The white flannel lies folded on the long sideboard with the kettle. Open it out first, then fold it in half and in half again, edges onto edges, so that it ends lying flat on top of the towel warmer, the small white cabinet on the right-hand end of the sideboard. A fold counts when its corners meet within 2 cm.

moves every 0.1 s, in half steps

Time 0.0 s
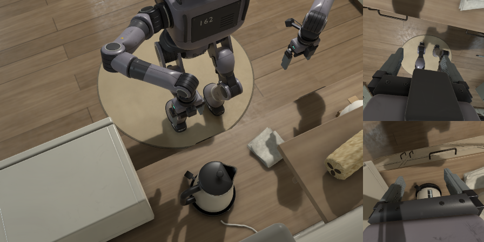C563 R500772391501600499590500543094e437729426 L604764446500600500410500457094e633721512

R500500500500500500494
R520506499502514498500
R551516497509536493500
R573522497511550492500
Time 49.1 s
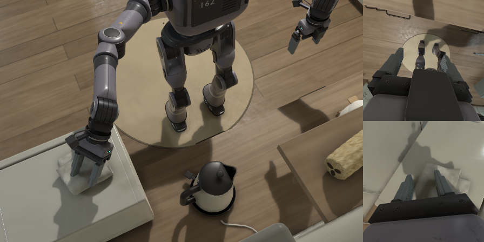C563 R426728318464566434412500547045e440708424 L604741446500600500410500457094e633698512

R493522503
R492508515500500500494
R489500523
R491502523500500500494
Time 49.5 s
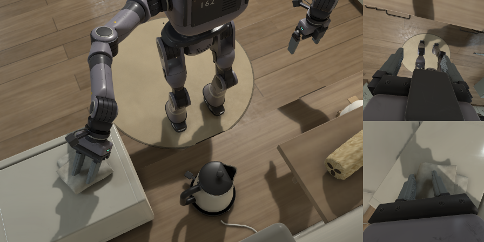C563 R425729321464566434412500548034e433709426 L604741446500600500410500457094e633698512

R494502513e478494511
R497502506500500500494
hold
R500500500500500500494
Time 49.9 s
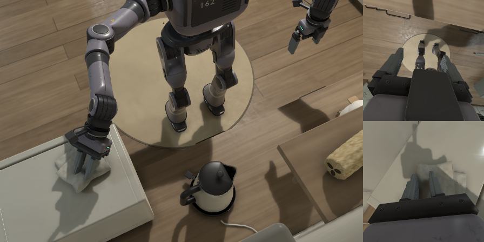C563 R424729322464565434412500547022e430709428 L604741446500600500410500457094e633698512

hold
R500500500500500500494
hold
R498500500500500500494
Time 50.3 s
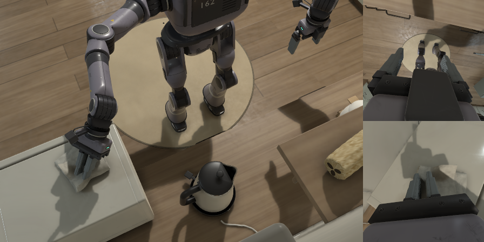C563 R424729322464565434412500547012e430709428 L604741446500600500410500457094e633698512

hold
R500502500500500500496
hold
R500502500500500500497
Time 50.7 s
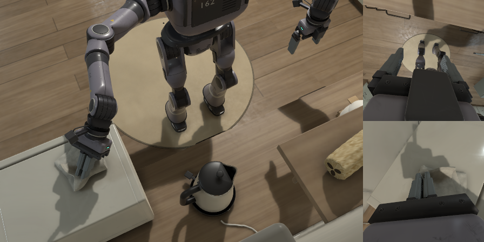C563 R424729322464565433412500547005e430709428 L604741446500600500410500457094e633698512

hold
hold
hold
R500500498500500500497
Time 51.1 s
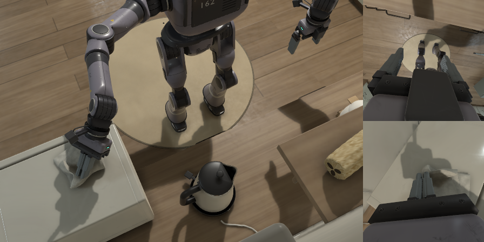C563 R424729322464565433412500548004e430709428 L604741446500600500410500457094e633698512

R500500498500500500504
R502486498500500500504
R504464499500500498510
R512450504495508493507
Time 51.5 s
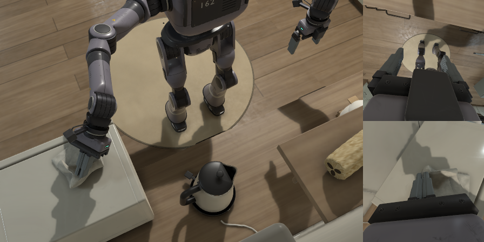C563 R425725322464566434412501548004e432708427 L604741446500600500410500457094e633698512

R518448513488518486527
R527448524481528475500
R530448531474536468540
R533448535473542466540
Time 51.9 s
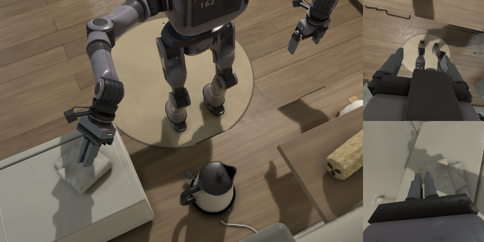C563 R430714327461562432427525564023e431703429 L604741446500600500410500457094e633698512

R537450536473544464500e500474514
R526464526479532475500
R512482512490514488500
hold
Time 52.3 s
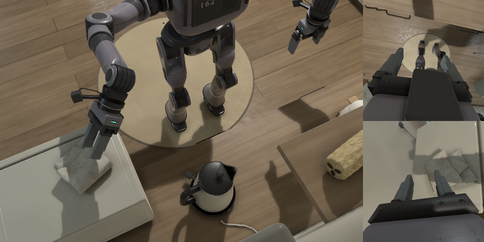C563 R435707332458560432445542572051e431700431 L604741446500600500410500457094e633698512

hold
hold
hold
hold
R482522499515488508494
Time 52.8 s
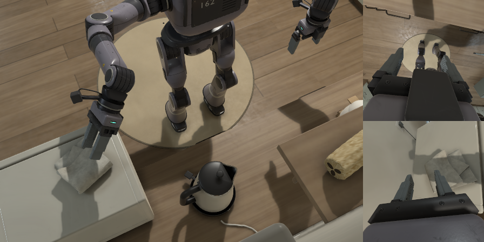C563 R435708332458561432444541572051e431700431 L604741446500600500410500457094e633698512

R468544499530478519500
R458554498537472524500
R460554498537472524500
R464550499535472521494
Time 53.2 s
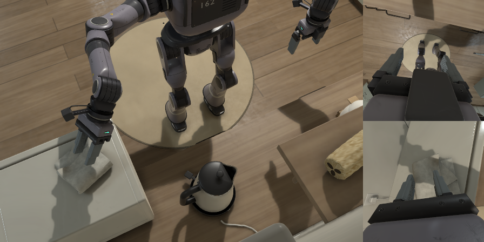C563 R426719331460571441426513566039e431703430 L604741446500600500410500457094e633698512

R468548499530476519500
R480542499518486513494
R492538501
R498534502502498500494
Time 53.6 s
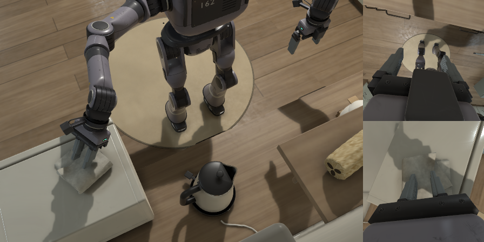C563 R423727331460574446420500559027e431706429 L604741446500600500410500457094e633698512

R498534502
R497524508500500500496
R493512517
R488504527e464500523
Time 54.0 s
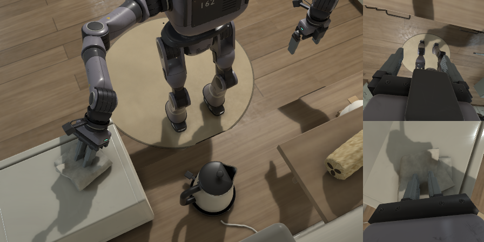C563 R422731334460574446419500559023e426708430 L604741446500600500410500457094e633698512

R483504532e460500526
R481504534
R483504532
R489502521
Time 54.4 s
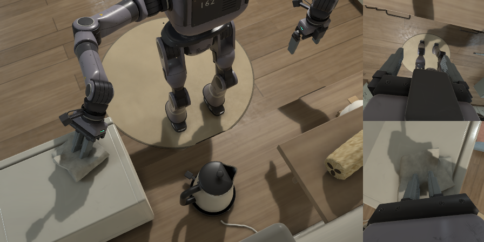C563 R419732340460574446419500559023e418709436 L604741446500600500410500457094e633698512

hold
hold
hold
R492502513
R486502526
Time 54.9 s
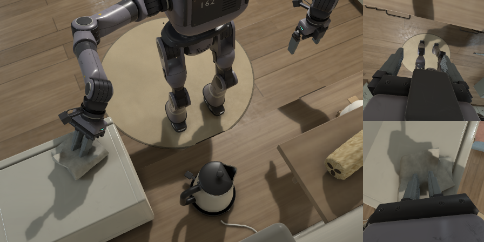C563 R418732342460574446419500559023e416709437 L604741446500600500410500457094e633698512

R481502534
R483504534
R483504534
R483498532500500498508
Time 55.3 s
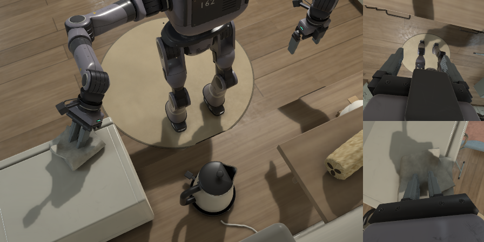C563 R415732349460574446419500559023e409713442 L604741446500600500410500457094e633698512

R488472525
R495446518498502498515
R502444527488504486500
R502462543476504472524
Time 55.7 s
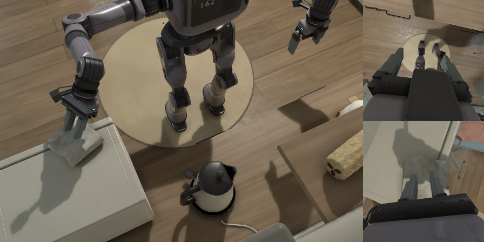C563 R414723354463574444420505560039e407713445 L604741446500600500410500457094e633698512

R496484558465506463500
R495494564458508455508
R498498568456508453500
R500500569456508453507e467614570
